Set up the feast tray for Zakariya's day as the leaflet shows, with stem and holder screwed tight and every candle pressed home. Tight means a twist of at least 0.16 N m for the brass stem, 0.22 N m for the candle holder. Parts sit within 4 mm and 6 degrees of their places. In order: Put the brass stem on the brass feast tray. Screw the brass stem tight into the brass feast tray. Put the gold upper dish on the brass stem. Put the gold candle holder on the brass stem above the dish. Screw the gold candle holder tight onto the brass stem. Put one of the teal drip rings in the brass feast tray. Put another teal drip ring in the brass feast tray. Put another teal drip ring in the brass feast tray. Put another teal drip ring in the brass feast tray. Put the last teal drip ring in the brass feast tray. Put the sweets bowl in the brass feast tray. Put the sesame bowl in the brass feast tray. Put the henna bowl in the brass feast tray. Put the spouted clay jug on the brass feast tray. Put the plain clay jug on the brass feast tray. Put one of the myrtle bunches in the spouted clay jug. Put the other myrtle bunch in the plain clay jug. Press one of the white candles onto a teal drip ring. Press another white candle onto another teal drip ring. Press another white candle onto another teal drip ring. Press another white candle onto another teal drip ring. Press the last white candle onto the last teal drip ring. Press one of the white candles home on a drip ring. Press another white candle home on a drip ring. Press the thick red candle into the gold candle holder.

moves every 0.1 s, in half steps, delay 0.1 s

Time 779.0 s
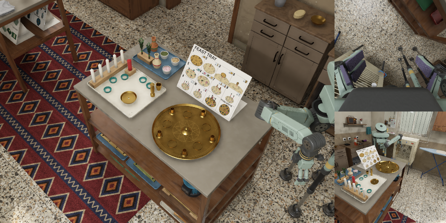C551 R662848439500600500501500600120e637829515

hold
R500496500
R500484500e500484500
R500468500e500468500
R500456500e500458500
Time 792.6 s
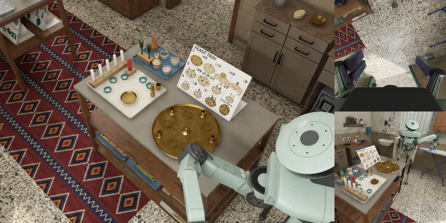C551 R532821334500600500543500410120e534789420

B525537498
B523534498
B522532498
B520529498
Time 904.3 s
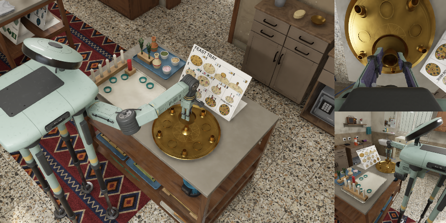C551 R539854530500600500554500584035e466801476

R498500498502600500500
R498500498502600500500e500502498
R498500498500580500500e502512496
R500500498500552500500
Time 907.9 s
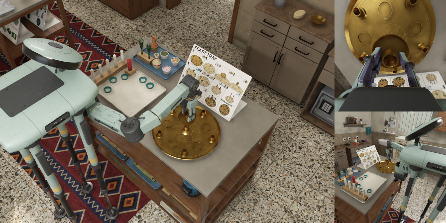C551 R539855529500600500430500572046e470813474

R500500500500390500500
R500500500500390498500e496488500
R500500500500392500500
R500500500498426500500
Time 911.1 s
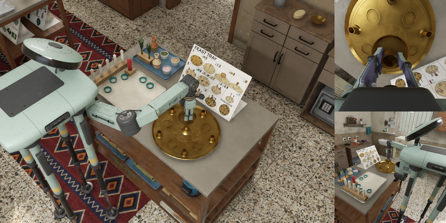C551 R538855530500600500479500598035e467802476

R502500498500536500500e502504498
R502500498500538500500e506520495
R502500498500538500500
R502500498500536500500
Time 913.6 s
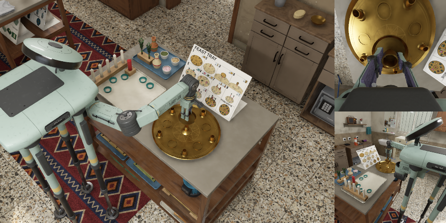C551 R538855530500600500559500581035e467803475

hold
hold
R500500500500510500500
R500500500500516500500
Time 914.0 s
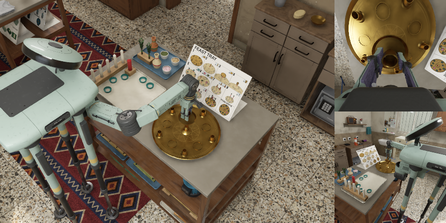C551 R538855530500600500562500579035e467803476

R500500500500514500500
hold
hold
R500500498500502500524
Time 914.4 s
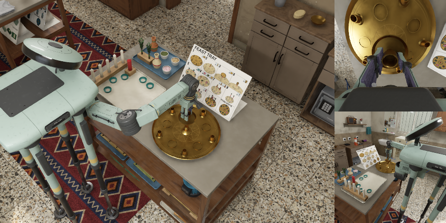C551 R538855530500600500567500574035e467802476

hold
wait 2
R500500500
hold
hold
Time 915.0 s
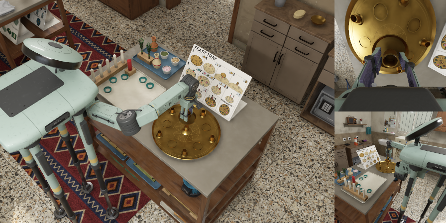C551 R538855530500600500568500574049e467802476

hold
R500496500
R500480500
R500460500e500494504
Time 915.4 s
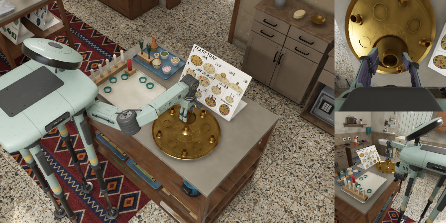C551 R538854530500600500568500574060e467802476

R498442502502498498500e506504502
R492434505500496500500e504500504
R472444518500490500500
R449462536500480500500e492494495
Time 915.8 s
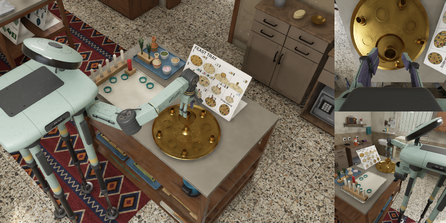C551 R538843530500600500567500574060e467801477

R426484548500472500500e491504487
R413498555500468500500e489506485
R411510557500466502500
R407516561500464502500
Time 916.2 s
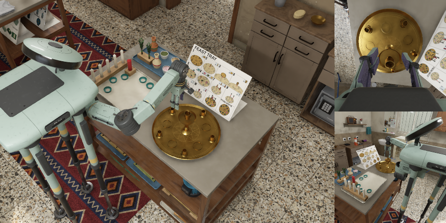C551 R524838540501600500552499586060e465801474

R407518559500464502500
R409520559500466502500
R411522559502466502500
R409524559502466502500
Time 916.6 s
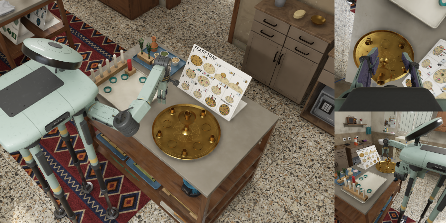C551 R504842552501600500528500596060e464801474

R409524559502466502500
R407526561500464502500e532512529
R411528559500466502500e541522537
R409528559500466502500e542516546
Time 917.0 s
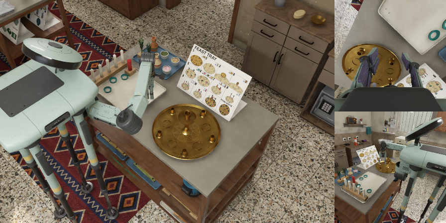C551 R484847565501600500503500600060e469802477

R411528559502466502500
R411528557502466502500
R409530559500466502500
R411528559500466502500
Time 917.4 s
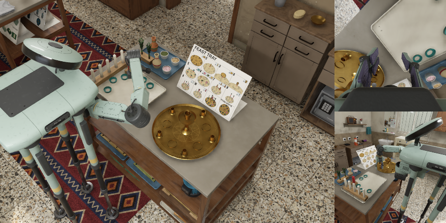C551 R465853577501600500477500597060e477803489

R413530557502466502500
R411532557502466502500e542514606
R413534557502468502500e545532616
R413536557502468502500e530522625
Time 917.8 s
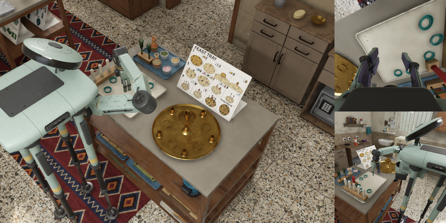C551 R446859590501600500453500588060e485802509

R413538555500468500500
R415542553500468500500
R424546550502472502500
R432550547502478502500
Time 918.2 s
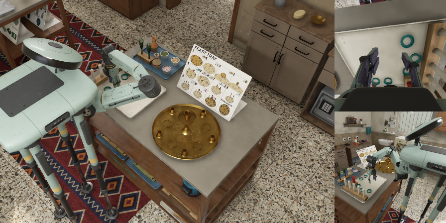C551 R427868602501600499433501575060e489803536

R449554534502488500500
R468554522502496500500
R485540509
R496526502e503516508
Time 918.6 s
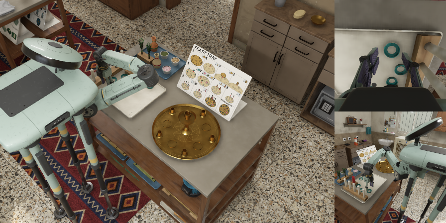C551 R416879609501600500426501567060e486805555

R500514502e506514500
hold
hold
hold
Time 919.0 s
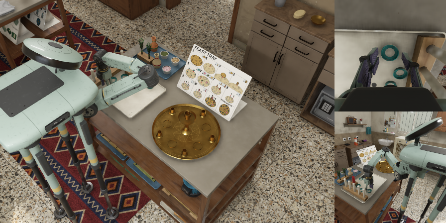C551 R416883610500600500426500567060e487808556

R502514500
R504526502
R502526502
R502518502
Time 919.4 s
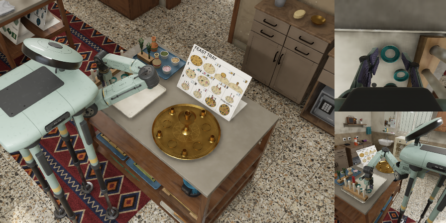C551 R416887610500600500426500567060e487809556

R500510500
R500504500
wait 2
R500500500500500500481
hold
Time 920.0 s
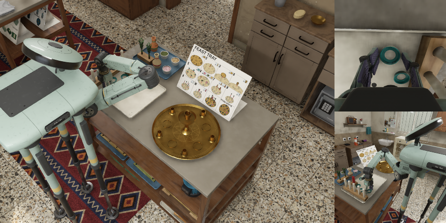C551 R416888610500600500426500567060e487810557

hold
hold
hold
hold
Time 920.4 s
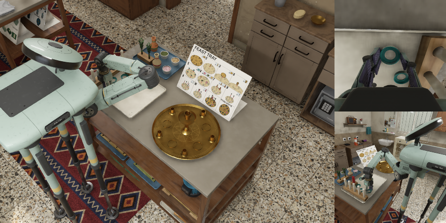C551 R416888610500600500426500567050e487810557

R500490500
R500470500
R506450498500496500500
R515438493500492500500
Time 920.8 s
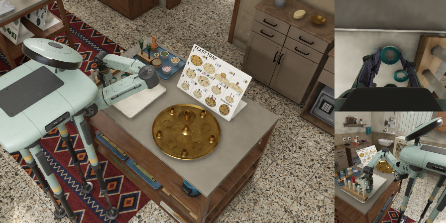C551 R416886610500600501426500567049e487808556

R535436483500484500500
R565446471498472500500
R583460463498462500500e524530400
R596472458498458500500
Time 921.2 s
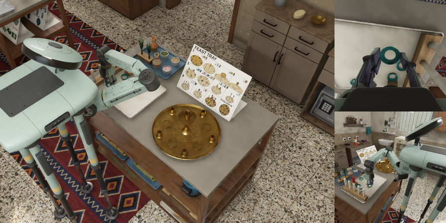C551 R424873607500600501418500558049e489806544

R598482458498458500500
R598486456500456500500
R600488454500454498500
R600492456498454498500
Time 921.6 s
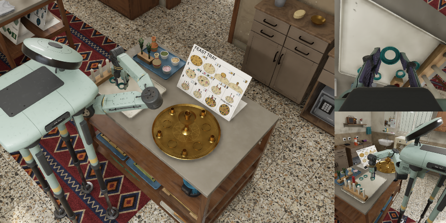C551 R444868598499600501404499529049e492816521

R600494456498454498500e481512414
R600494454498456498500e475498416
R600494456500456498500e470488423
R600496456500454498500e471494433
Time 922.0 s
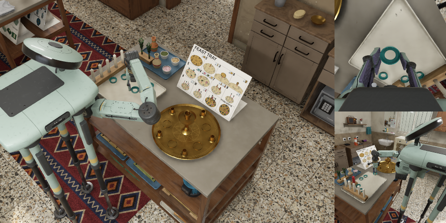C551 R465866588499600500400499496049e488820502

R600498456500456498500e470486443
R598498456500456498500e475494456
R598498456500456498500e482504468
R600502454498454498500e480492468
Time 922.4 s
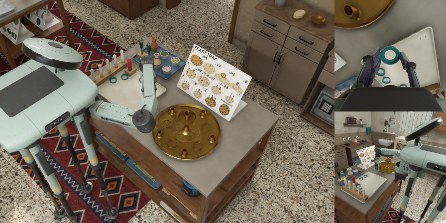C551 R486865578499600500407500464049e482819489

R596506456498456498500e486492479
R596508458500456498500e491508483
R587514463500462498500
R573524468500474498500
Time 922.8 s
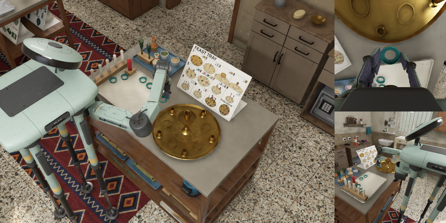C551 R507866569499600500424500435050e479819484

R550534478500486498500
R525544490
R506544498498498500500
R500534502
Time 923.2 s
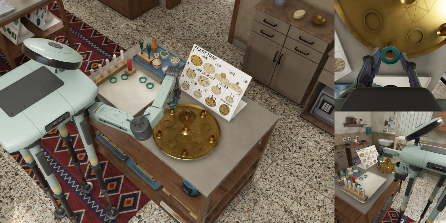C551 R519873563500600500433500426050e480824483

R500520502
hold
R500502500
hold
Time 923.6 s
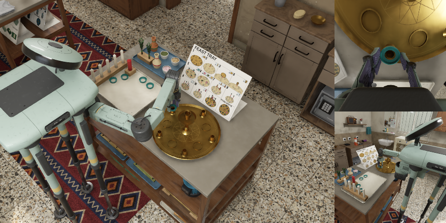C551 R519878564500600499433499426050e480826483

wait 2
R498504502
R498508502
R500510502
R500510500
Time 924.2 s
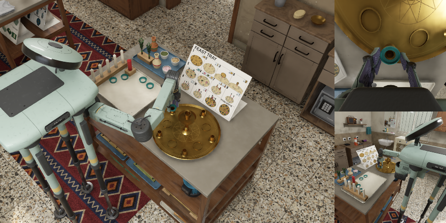C551 R519879564500600499433499426050e480827483

R500512500
R500512500
R500510500
R500510500
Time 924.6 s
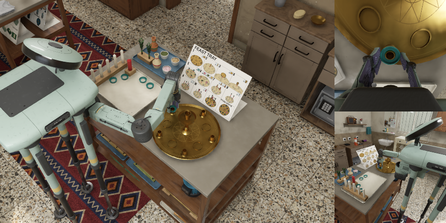C551 R519881564499600499433499426050e480828483

R500512500
R500512500
R500512500
R500512500
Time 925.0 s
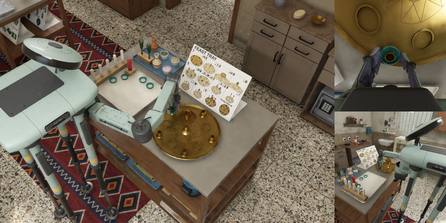C551 R519884564500600499433499426050e480829483

R500512500
R500510500
R500500500
hold
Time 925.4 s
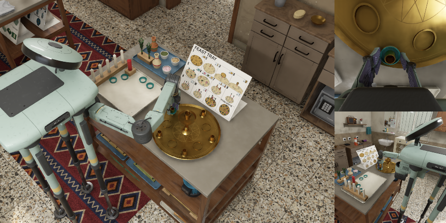C551 R519885564499600499433499426049e480830483

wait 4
R500500500500500500514
R500500500500500500510
hold
hold
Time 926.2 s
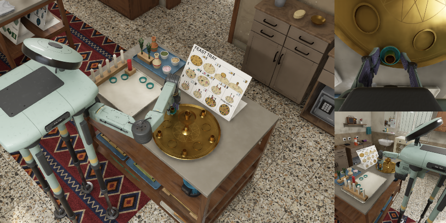C551 R519885564499600499433499426057e480830483

hold
R500488500502500498500
R500468500
R495452508500506500500
